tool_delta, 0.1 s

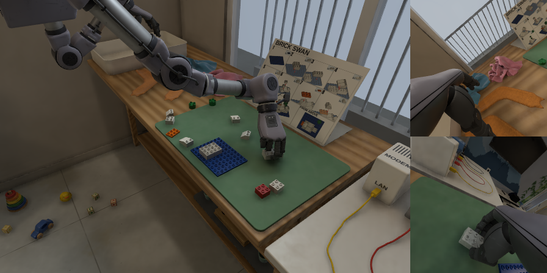R 223 591 703, 0 100 0, 19 0 -98, 26, tips 15 25 124, 22 66 125, 5 66 125, -12 41 59, -27 38 54. L -269 369 1258, 0 100 0, -82 0 -58, 96, tips 15 12 123, 26 -105 124, 5 -106 125, -16 -106 122, -40 -102 103. Base. Camera 631, -1 60 80, 100 1 0

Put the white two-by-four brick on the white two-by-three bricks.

R492502483500500487485t502522493i499488497m500489496r500501498l500501498 L500500500t500500500i500500500m500500500l500500500 B500500500
